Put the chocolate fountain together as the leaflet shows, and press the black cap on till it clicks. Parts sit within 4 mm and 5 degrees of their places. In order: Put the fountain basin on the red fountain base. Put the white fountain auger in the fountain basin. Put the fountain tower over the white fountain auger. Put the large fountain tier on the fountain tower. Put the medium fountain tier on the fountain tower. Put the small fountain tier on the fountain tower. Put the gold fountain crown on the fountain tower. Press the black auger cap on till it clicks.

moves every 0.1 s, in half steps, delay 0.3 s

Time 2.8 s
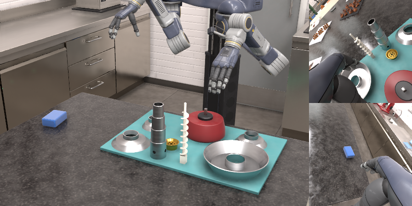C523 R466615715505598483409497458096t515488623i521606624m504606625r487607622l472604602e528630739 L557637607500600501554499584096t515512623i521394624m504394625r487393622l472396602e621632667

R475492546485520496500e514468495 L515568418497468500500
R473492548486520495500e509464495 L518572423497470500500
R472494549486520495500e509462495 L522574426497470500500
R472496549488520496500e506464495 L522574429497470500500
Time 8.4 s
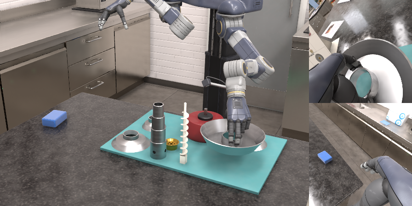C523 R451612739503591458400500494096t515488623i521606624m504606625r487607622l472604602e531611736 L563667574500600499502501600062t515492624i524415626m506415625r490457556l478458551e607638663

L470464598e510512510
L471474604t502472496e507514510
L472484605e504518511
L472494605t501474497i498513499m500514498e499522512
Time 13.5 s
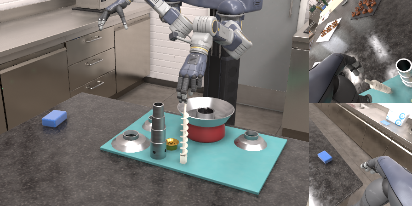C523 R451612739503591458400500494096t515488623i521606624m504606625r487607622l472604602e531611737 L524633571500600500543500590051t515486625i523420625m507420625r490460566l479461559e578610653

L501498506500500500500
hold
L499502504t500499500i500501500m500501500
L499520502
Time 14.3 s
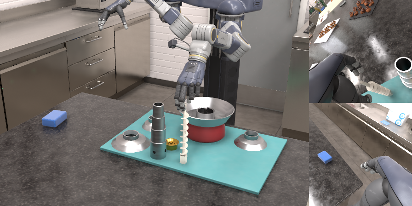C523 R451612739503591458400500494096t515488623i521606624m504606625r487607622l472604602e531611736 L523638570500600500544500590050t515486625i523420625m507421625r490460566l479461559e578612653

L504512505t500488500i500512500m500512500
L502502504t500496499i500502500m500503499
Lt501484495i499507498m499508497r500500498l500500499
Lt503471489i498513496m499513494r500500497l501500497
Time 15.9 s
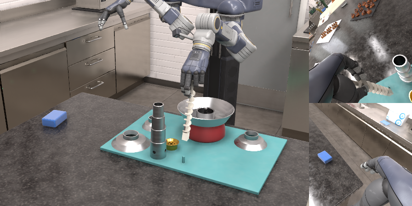C523 R451612739503591458400500494096t515488623i521606624m504606625r487607622l472604602e531611737 L529624579500600499544501590014t517467623i523442624m506434626r490459557l479459552e589611653

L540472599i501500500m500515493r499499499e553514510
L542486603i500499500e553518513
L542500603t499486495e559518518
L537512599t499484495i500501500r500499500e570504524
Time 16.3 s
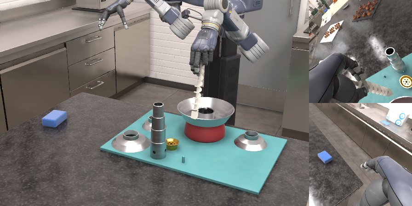C523 R451612739503591458400500494096t515488623i521606624m504606625r487607622l472604602e531611736 L538614598500600499544501590015t516467623i522441624m507434626r490458556l478458551e601614655

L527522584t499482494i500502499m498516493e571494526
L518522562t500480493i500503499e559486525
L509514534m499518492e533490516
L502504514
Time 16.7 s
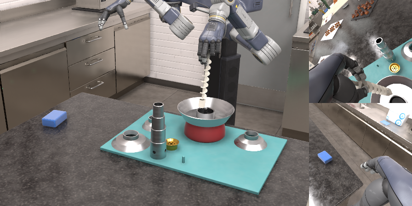C523 R451612739503591458400500494096t515488623i521606624m504606625r487607622l472604602e531611736 L545615617500600499544501590015t516468623i523441624m507434626r490457556l478458551e612616658

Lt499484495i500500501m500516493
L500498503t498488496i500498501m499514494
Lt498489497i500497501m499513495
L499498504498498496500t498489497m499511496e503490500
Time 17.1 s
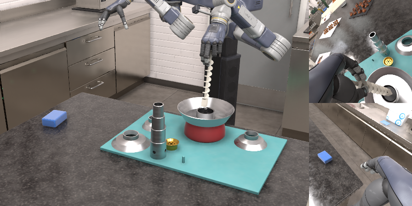C523 R451612739503591458400500494096t515488623i521606624m504606625r487607622l472604602e531611737 L548618625500600500544500590014t516468623i523442623m507434626r490457556l478458551e620614662

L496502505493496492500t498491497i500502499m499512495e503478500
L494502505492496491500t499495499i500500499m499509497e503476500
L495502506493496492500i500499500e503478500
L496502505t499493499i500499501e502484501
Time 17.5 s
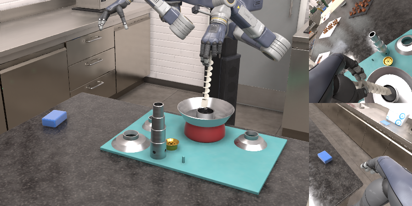C523 R451612739503591458400500494096t515488623i521606624m504606625r487607622l472604602e531611737 L548618625501600499543500590017t515469624i523439624m507434626r490457556l478458551e620614662

L500500503t500491498
hold
Lt500492498
Lt500493498i500499500m500507497
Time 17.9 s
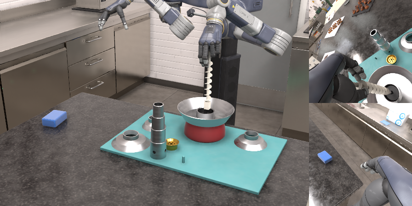C523 R451612739503591458400500494096t515488623i521606624m504606625r487607622l472604602e531611736 L547619625507600495541502591018t514471625i523439624m507436626r490457556l478458551e620609662

L498496503503498500500t500494498l500500501
L498496503506494499500r500501501
L496496502506492499500l501501501
L497496500504492501500t500492498i500501500e494484498
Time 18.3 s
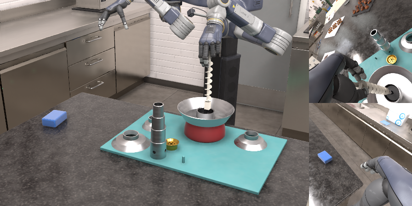C523 R452612739503591458400500494096t515488623i521606624m504606625r487607622l472604602e531611737 L547619625507600495541502591018t515471625i523439625m507435626r490457556l478458551e620609662

L499498502504496501500t500490498r500499499e502484501
Lm499508497l500499499
hold
L501498506
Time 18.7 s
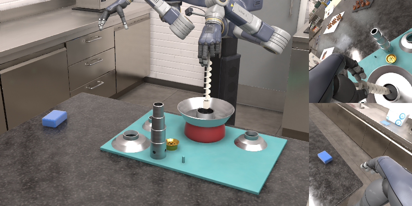C523 R451612739503591458400500494096t515488623i521606624m504606625r487607622l472604602e531611736 L546619625507600500536498593018t515471624i523439625m507436625r490458557l478459552e619606661

Lt500492498
L499500504497500500500t500493498m500508497
L498502506
L501506506i500499500m500507497
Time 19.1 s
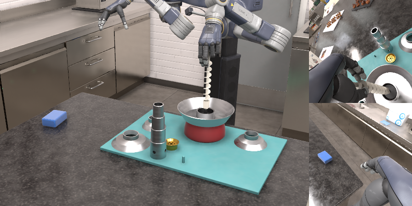C523 R451612739503591458400500494096t515488623i521606624m504606625r487607622l472604602e531611736 L546619625507600501536497593017t515470624i523440625m506435625r490457556l478458551e619605661

L502508504
L500510503
L500510503
L502508504t500492498i500501500m499508497
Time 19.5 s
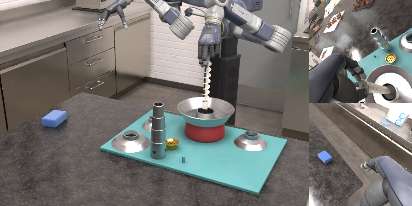C523 R451612739503591458400500494096t515488623i521606624m504606625r487607622l472604602e531611736 L546620625506600500536498593018t515471624i523439625m507435625r490457556l478458551e620607662

L502508504t500491498
L500510503
L500510503
L500508503
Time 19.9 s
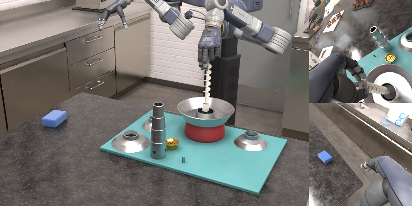C523 R451612739503591458400500494096t515488623i521606624m504606625r487607622l472604602e531611736 L546622625506600500536498593018t515471624i523439625m507435625r490457556l478458551e620608662

L500508503
L499508504t500493498
L499508504
hold
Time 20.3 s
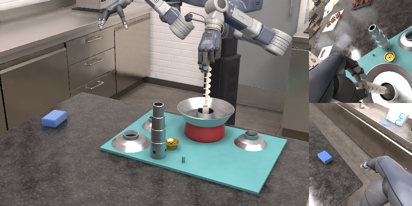C523 R451612739503591458400500494096t515488623i521606624m504606625r487607622l472604602e531611736 L546625625506600500536498593017t515470624i523440625m506435625r490457556l478458551e621610662

hold
hold
Lt500496499m500504499
Lt500499500m500501500
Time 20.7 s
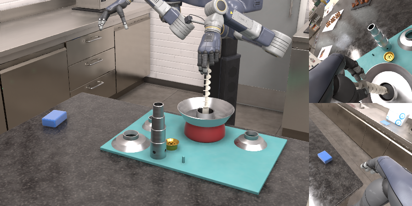C523 R451612739503591458400500494096t515488623i521606624m504606625r487607622l472604602e531611736 L546626625506600500536498593019t516471624i523440625m506435626r490457556l478458551e621611662

Lt500501500i500498500m500498500
Lt500503500i500497500m500497500
Lt500504500i500495500m500496500
Lt500508500i500491501m500493500r500501502l500501501
Lt500508500i500489501m500493500r500500504l501502505
Lr500501504l500501503
Li500495500l501501505
Lm500499500r500503504l500501504
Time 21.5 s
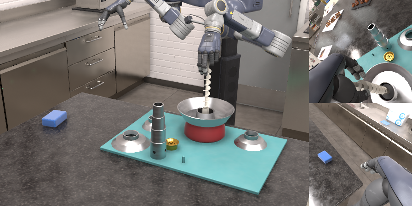C523 R451612739503591458400500494096t515488623i521606624m504606625r487607622l472604602e531611736 L546627625506600500536498593032t515477624i523432625m506428626r490458557l478459552e621611662

Lr500502504
Lr500501504l500501502
L499486504t500503500i500497500m500497500
L499462504499496502500r500500502l501500501
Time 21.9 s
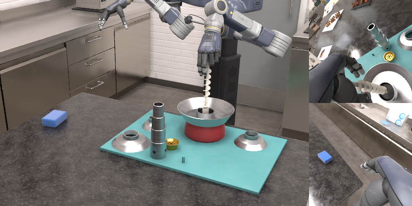C523 R451612739503591458400500494096t515488623i521606624m504606625r487607622l472604602e531611736 L546627625506600500536498593041t515481624i523425625m506425626r490460563l478460558e621611662

L487448507497490508500e488468493
L465448513495482516500e476462489
L446460514494476521500t500501500e473456489
L436476514493472522500e464462488
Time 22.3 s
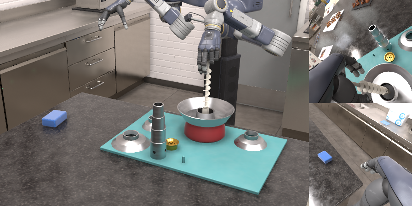C523 R451612739503591458400500494096t515488623i521606624m504606625r487607622l472604602e531611736 L546623625506600499535498594045t515483624i523423625m506423626r490460565l479461559e620609662

L434492510493472522500e455484483
L435504506493472522500e452500481
L439518501495472524500e452508483
L441526498495472524500
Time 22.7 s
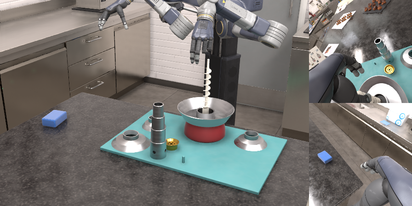C523 R451612739503591458400500494096t515488623i521606624m504606625r487607622l472604602e531611736 L535615627492600495518506598047t515484624i523422625m506422626r490460566l479461559e614600659

L445528493493472522500
L449532488492470524500
L455538483493470525500
L464544478495472524500
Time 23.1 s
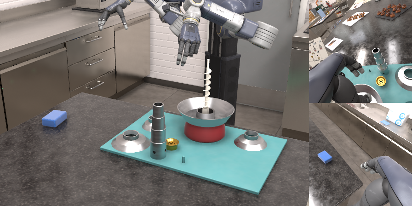C523 R451612739502591458400500494096t515488623i521606624m504606625r487607622l472604602e531611736 L519619626476596487493512599047t515485624i523422625m506422626r490460566l479461559e601603655

Re500502500 L475546471493472522500e475534496
L483546467493472522500e483534499
L490548464492472524500e484540501
L496550462492472524500e488544503
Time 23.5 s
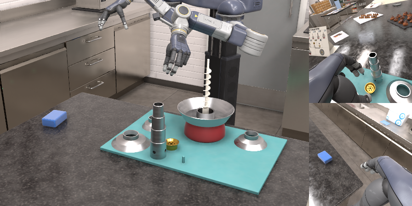C523 R451612739503591458400500494096t515488623i521606624m504606625r487607622l472604602e531611736 L509628621464590475469513594047t515485624i523422625m506422626r490460566l479461559e593610653

L502550458493472522500e488556506
L507548455493472522500e488556509
L512552451493470522500e493552510
L518548451493470522500e497542510
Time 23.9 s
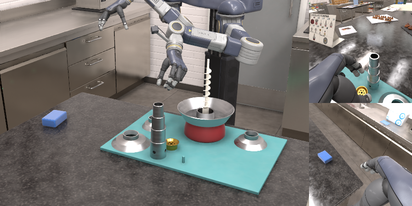C523 R451612739502591458400500494096t515488623i521606624m504606625r487607622l472604602e531611737 L507638611455581462448511584047t515485624i523422625m506422626r490460566l479461559e591620654

L520544455494474521500e497536510
L518536461494480518500e498528509
L512522474496486512500
L505508491
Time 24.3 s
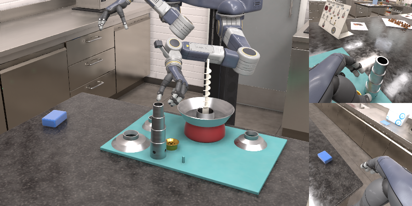C523 R451612739503591458400500494096t515488623i521606624m504606625r487607622l472604602e531611736 L509648601452572450431505572047t515485624i523422625m506422626r490460566l479461559e590628656

hold
hold
hold
Lt500501500i500498500
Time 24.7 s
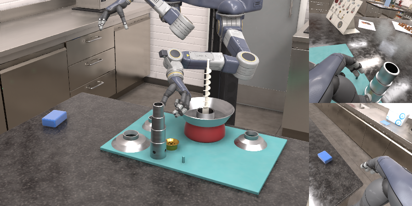C523 R451612739503591458400500494096t515488623i521606624m504606625r487607622l472604602e531611737 L511654594452566443423500564047t515485624i523422625m506422626r490460566l479461559e590632657

Lt500507501i499491501m499510495
Lt500516501i496482501m499526479
Lt500523499i495480500m500531461
Lt500520497i494482497m501521458
Lt500512498i495490497
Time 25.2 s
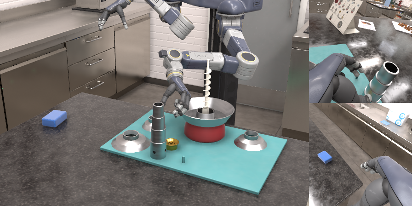C523 R451612739503591458400500494096t515488623i521606624m504606625r487607622l472604602e531611737 L511654594452567443424500564051t515489625i523416626m506429622r490460566l479461559e590632657

hold
Li499498499m500501496
hold
L498500499t500492501i500508501
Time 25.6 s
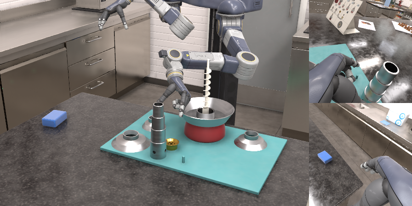C523 R451612739503591458400500494096t515488623i521606624m504606625r487607622l472604602e531611737 L511654594452567443424500564071t515512623i516396624m506456577r490460566l479461559e590632657

L493504490t500491501i500511501
L486510479t500492501i500503500
L479516471t500494500i500499499
L475518471t500495500i500501499
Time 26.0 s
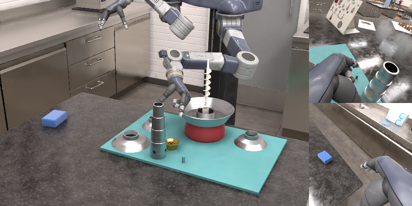C523 R451612739503591458400500494096t515488623i521606624m504606625r487607622l472604602e531611737 L511654593452567443424500565063t515507624i515402626m506457574r490460566l479461559e589632657

L477518475t500495500
L480514480t500494500i500511500e473494499
L485508486t500494500i500510500
L490502490t500488500i500512500
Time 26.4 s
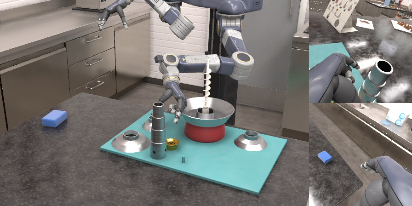C523 R451612739503591458400500494096t515488623i521606624m504606625r487607622l472604602e531611737 L506658587452567443424500564053t515499624i515406626m506457574r490460566l479461559e583632657

L494502495t500488500i500511500
L497500498t500489500i500512500
Lt500490500i500512500
Lt500491500i500505500
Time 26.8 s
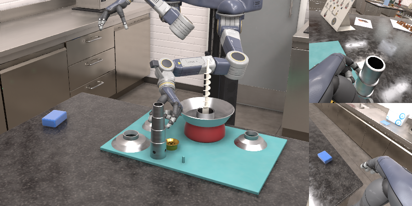C523 R451612739503591458400500494096t515488623i521606624m504606625r487607622l472604602e531611737 L503660583452567443424500565040t515492624i515417625m506457574r490460566l479461559e580632657

Lt500497499i500507498
Lt502482496i503521494m500500498r500500498l500500498
L500486503t503469490i505534487m500500497r500500497
L500462503t503464488i505535486m500500497r500500497l501500497
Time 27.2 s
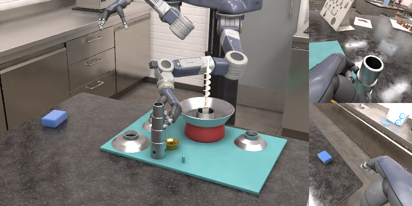C523 R451612739503591458400500494096t515488623i521606624m504606625r487607622l472604602e531611737 L503660583452567443424500565025t515482625i515427626m506457574r490460566l479461559e579631657

L508432506t504462487i506537485m500500497r500500497
L517408513m500500497r500500497l501500498e514462488
L525400519500502500500m500500497r500500497l500500498e525456487
L531400522500508500500t506463487m500500497r500500497l500500498e533460490
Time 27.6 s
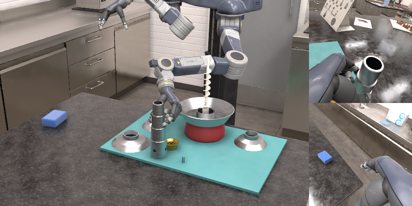C523 R451612739503591458400500494096t515488623i521606624m504606625r487607622l472604602e531611737 L503656582452567443424500564023t514481624i517429625m506457571r490460563l479461557e580629656

L536404525500512500500e542464494
L540404530500514500500t505465488i507536486m500500497r500499497l500499498e548464497
L540408536500514500500e548468499
L544406541498514499500t503466489i506534487m500499497l500499498e549468502
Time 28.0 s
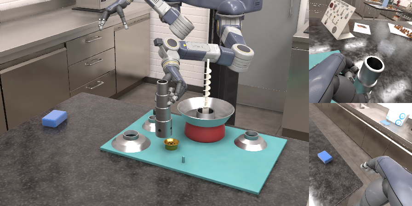C523 R451612739503591458400500494096t515488623i521606624m504606625r487607622l472604602e531611737 L508635586450567445426500567023t515481624i514429625m506457567r490460560l479461554e588620654

L546406543498516499500t503467489r500499499e552468505
L548410542500518500500t503468490l500499499e552470507
L553412543502518501500t504467490m500499499r499499499e550470511
L553414546500516500500t505466489i504535486r499499499l500499499e549470512
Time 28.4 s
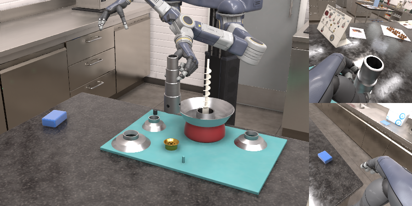C523 R451612739503591458400500494096t515488623i521606624m504606625r487607622l472604602e531611737 L517615594444567450434501575023t515481624i515429625m506456564r490460557l479460552e599613654

Re502498501 L555420550499516502500e546474515
L554426554500516500500e545478517
L556430555500516500500e544480518
L559430558500516500500e541482519
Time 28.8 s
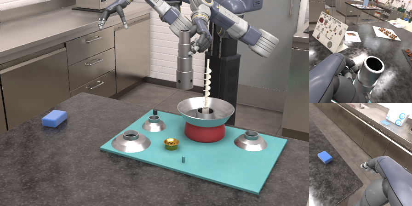C523 R451612739503591458400500494096t515488623i521606624m504606625r487607622l472604602e531611737 L527599602439567457443500582023t514481624i516429625m506455563r490458556l478459551e607608656

L559438561500516500500e538486519
L558454562500514500500e541494522
L549476555500510500500e535504520
L534498541500506500500e526514515
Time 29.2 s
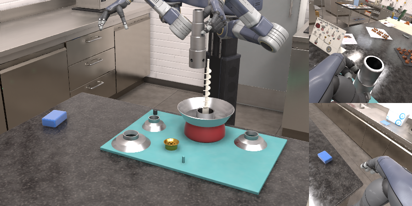C523 R451612739503591458400500494096t515488623i521606624m504606625r487607622l472604602e531611736 L541582615434567466454501589023t515481624i515429625m506455563r490458556l478458551e619603662

L517510523502504501500
Lt504467489i505534487r500499500
hold
hold
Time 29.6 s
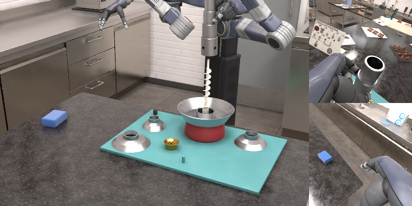C523 R452612739502591458400500494096t515488623i521606624m504606625r487607622l472604602e531611736 L549579625432567470460501592023t515481624i515429625m506455563r490458556l478458551e625604665

hold
L504496505
L502502504t504468490i506533488
L500526500497500500500
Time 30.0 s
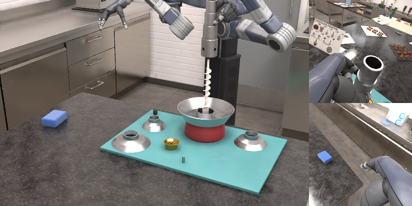C523 R451612739503591458400500494096t515488623i521606624m504606625r487607622l472604602e531611736 L550580625431567471461500592024t515481624i514429625m506455563r490457556l478458551e625605665

L499552494
L501562496499500502500
L503564500e515558517
L503572502e517562523
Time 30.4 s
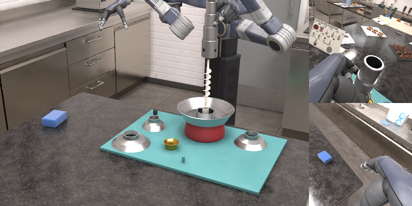C523 R451612739503591458400500494096t515488623i521606624m504606625r487607622l472604602e531611736 L550582625431566470461501592024t516481624i514429625m506455563r490457556l478458551e626608665

L502580504t502468490i506532488e514570528
L501590506e510578533
L500594507e510582540
L501596506e507584546
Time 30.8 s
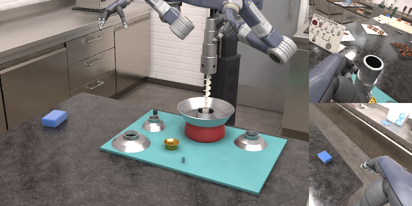C523 R451612739503591458400500494096t515488623i521606624m504606625r487607622l472604602e531611736 L550598624431566470461501592024t516481624i514429625m506455563r490457556l478458551e629621669

L501590506e504578551
L500578507e501566548
L498560506e498552542
L499532504
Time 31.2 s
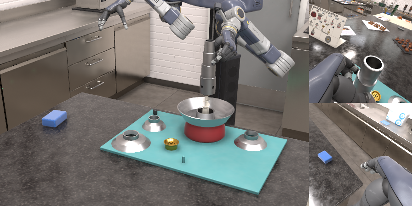C523 R451612739503591458400500494096t515488623i521606624m504606625r487607622l472604602e531611736 L550619624431566470461501592023t515481624i514429625m506455563r490457556l478458551e631639677

L500508503
hold
hold
L502498504
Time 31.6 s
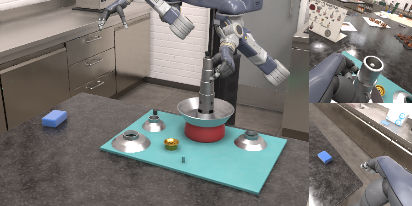C523 R451612739503591458400500494096t515488623i521606624m504606625r487607622l472604602e531611736 L549632624431566470461501592023t515481624i514429625m506455563r490457556l478458551e631650686

L501502506
L500506507e488522509
L500508507499500502500e481530511
L499508504e484528511
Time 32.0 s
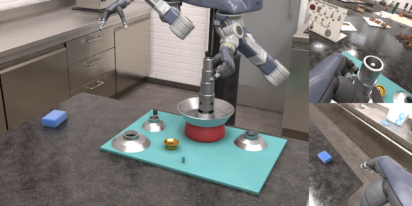C523 R451612739503591458400500494096t515488623i521606624m504606625r487607622l472604602e531611737 L550633624431566470461501592023t515481624i514429625m506455563r490457556l478458551e631650686

L500508503e485522509
L502508504500500500500e485522509
L502510504e484522511
L499510504e483520509
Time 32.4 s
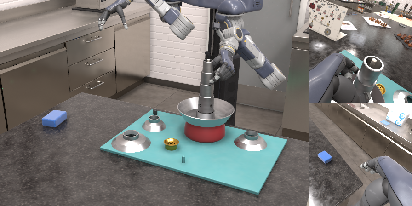C523 R451612739503591458400500494096t515488623i521606624m504606625r487607622l472604602e531611736 L549635625430565470461501592023t515481624i515429625m506455563r490457556l478458551e627656689

L499508504e483520509
L499508504e483520512
L502508504e483518512
L502508504e483518512
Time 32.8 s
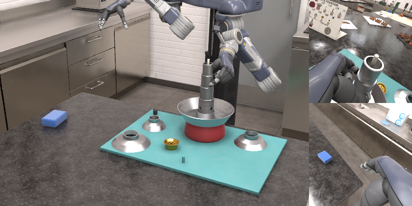C523 R451612739503591458400500494096t515488623i521606624m504606625r487607622l472604602e531611736 L549638625430565470461501592023t515481624i515429625m506455563r490457556l478458551e623661691

L502508504e485516509
Le492508504
hold
Lt501467490i505533488
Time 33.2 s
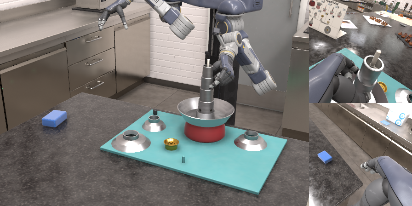C523 R451612739503591458400500494096t515488623i521606624m504606625r487607622l472604602e531611736 L550640625430565470461501592023t516481624i515429625m506455563r490457556l478458551e620665694

hold
L500496503500500500500
hold
hold
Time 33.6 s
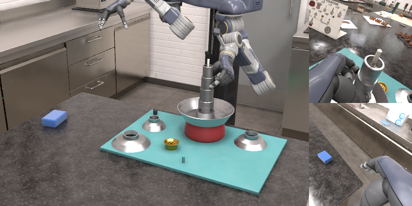C523 R451612739503591458400500494096t515488623i521606624m504606625r487607622l472604602e531611736 L550640625430565470461501592023t516481624i517429625m506455563r490457556l478458551e620665694

hold
hold
L502496504500500500500
Lt503467490
hold
